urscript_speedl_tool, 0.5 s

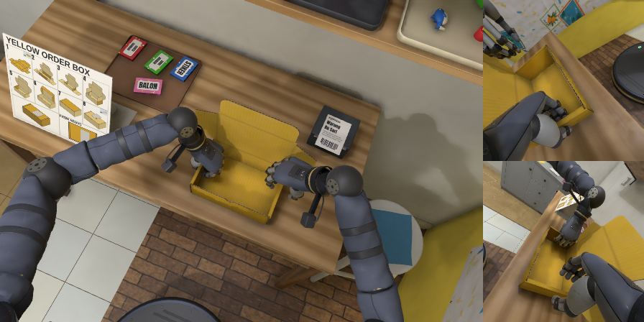R 171 876 308, 3 100 2, -82 1 57, 40, tips 15 19 124, 21 74 125, 4 74 125, -12 75 122, -28 77 109. L -40 970 393, -24 97 10, -90 -26 35, 4, tips 17 -37 123, 22 -55 123, 5 -57 122, -12 -59 120, -27 -60 108. Base. Camera 1812, 7 91 40, 100 -8 0

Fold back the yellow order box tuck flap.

speedl(in_tool([-0.012, 0.029, -0.186, -0.52, -0.11, 0.91]), a=5) # right
rq_move(138) # right
set_thumb([0.001, -0.005, 0.000]) # right
set_index([0.000, 0.003, 0.000]) # right
set_middle([0.000, 0.004, 0.000]) # right
set_ring([0.000, 0.004, 0.000]) # right
set_little([0.000, 0.002, 0.000]) # right
speedl(in_tool([0.000, 0.000, 0.000, 0.00, 0.00, 0.00]), a=5) # left
rq_move(255) # left
set_thumb([0.000, 0.000, 0.000]) # left
set_index([0.000, 0.000, 0.000]) # left
set_middle([0.000, 0.000, 0.000]) # left
set_ring([0.000, 0.000, 0.000]) # left
set_little([0.000, 0.000, 0.000]) # left
set_base([0.000, 0.000, 0.000])
